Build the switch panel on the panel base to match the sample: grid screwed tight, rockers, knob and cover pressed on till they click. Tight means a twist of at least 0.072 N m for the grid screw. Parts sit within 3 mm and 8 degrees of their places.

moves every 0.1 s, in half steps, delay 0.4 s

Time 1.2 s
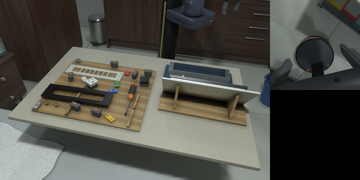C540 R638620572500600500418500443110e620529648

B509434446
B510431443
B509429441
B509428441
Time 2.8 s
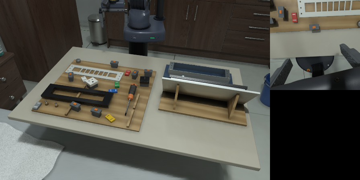C540 R469620521500600501400500502110e500529593

B503480483
B502487489
hold
hold
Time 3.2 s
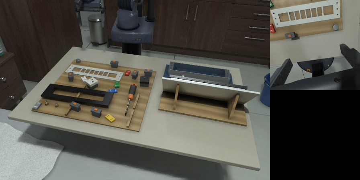C540 R442620523500600500401500512110e478529592

hold
R507516483500502500460
R515536463500502500460
R524558441500504500460
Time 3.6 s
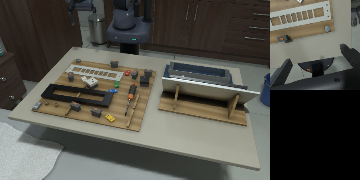C540 R434620524500600500401500515110e471529592

R530570424500506500500
R533578416500506500500
R533580416497506501500
R534582421497506501500
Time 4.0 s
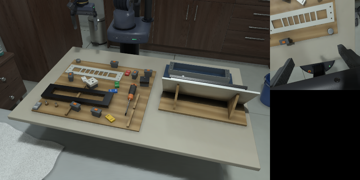C540 R437625519500600500401500516096e470530588

R531584428498504499500
R520580450498504499500
R512574470
R506560485
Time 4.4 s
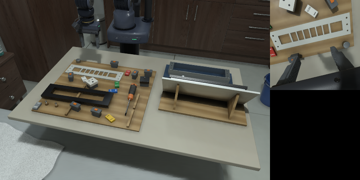C540 R444642501500600501402500520070e467538570

R502546494
R500524500
R499508502
hold
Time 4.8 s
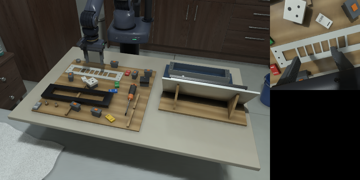C540 R448661490500600501403500523070e466550554

hold
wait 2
R499498504
hold
hold
